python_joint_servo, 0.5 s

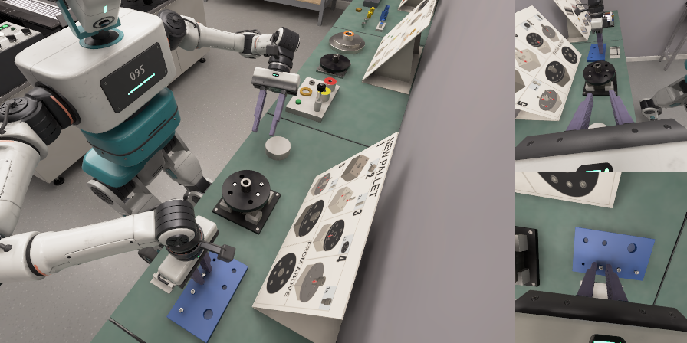R joints 89 52 -89 95 -90 91 43, 490 -287 33, 0 0 -100, 0 -100 0, 22. L joints 48 52 -33 111 -77 75 -34, 452 110 147, 12 -78 -62, -99 -15 0, 40. Torso joints 316. Base. Camera 710 -409 695, -29 54 -79, 89 46 -1
right.servo_j([1.560, 0.914, -1.553, 1.655, -1.577, 1.582, 0.744])
right.gripper.move(0.022)
left.servo_j([0.841, 0.901, -0.567, 1.943, -1.338, 1.317, -0.601])
left.gripper.move(0.040)
torso.move(0.316)
base.move(0.000, 0.000, 0.000)

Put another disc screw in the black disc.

right.servo_j([1.555, 0.914, -1.554, 1.655, -1.580, 1.577, 0.743])
right.gripper.move(0.000)
